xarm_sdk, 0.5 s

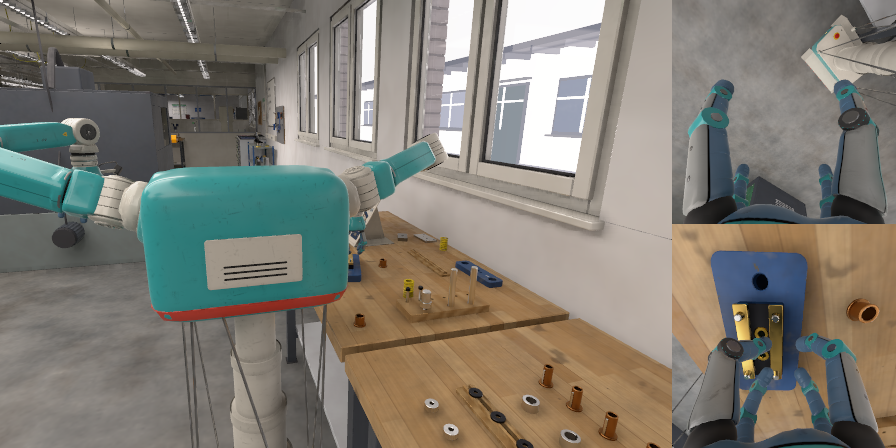R 373 -379 80, -1 0 -100, -87 -50 1, 40, tips 0 -27 123, 26 0 124, 0 27 123, -26 0 123. L 290 402 278, 0 0 -100, 0 -100 0, 126, tips 0 73 123, 73 0 123, 0 -73 123, -73 0 123. Base. Camera -878 50 529, 93 -27 -26, -28 -96 1
right.set_servo_cartesian([372.5, -378.9, 79.6, 179.5, 0.2, -60.1])
right.set_gripper_position(270)
right.move_thumb(0.0, -26.9, 123.3)
right.move_index(26.4, 0.0, 123.6)
right.move_middle(0.0, 26.6, 123.2)
right.move_ring(-26.2, 0.0, 123.4)
left.set_servo_cartesian([290.4, 401.7, 277.7, 180.0, 0.1, 0.0])
left.set_gripper_position(850)
left.move_thumb(0.0, 72.7, 123.1)
left.move_index(72.8, 0.0, 123.1)
left.move_middle(0.0, -72.8, 123.1)
left.move_ring(-72.8, 0.0, 123.1)
base.move(0.0, 0.0, 0.0)

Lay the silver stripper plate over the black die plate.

right.set_servo_cartesian([340.3, -493.8, 89.8, 179.7, 0.2, -55.7])
right.set_gripper_position(714)
right.move_thumb(0.0, -59.3, 122.8)
right.move_index(59.8, 0.0, 123.0)
right.move_middle(0.0, 60.0, 122.8)
right.move_ring(-59.6, 0.0, 122.8)
left.set_servo_cartesian([290.0, 401.4, 277.9, 180.0, 0.1, 0.0])
base.move(0.3, 0.0, 0.0)
